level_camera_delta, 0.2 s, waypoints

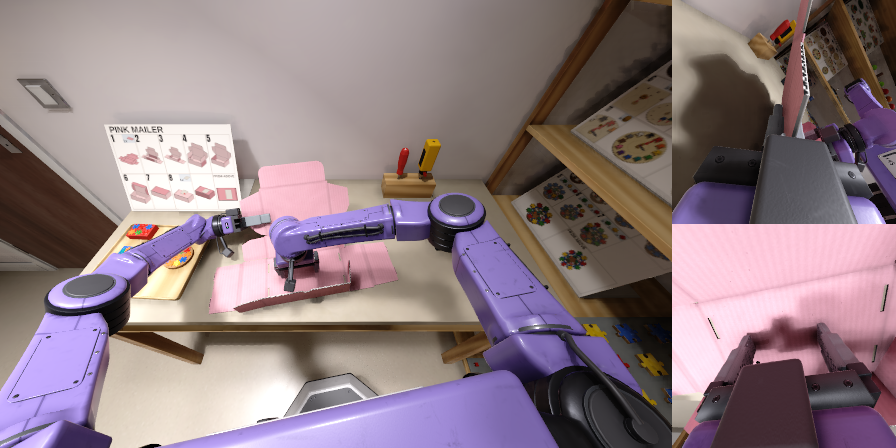R -110 606 328, -3 99 14, 98 0 19, 90. L -220 534 473, 98 0 22, 16 -69 -71, 7. Base. Camera 623, 0 77 64, 100 0 0

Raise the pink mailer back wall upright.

R500503500500500500501 L503490489514500502494 B500500500
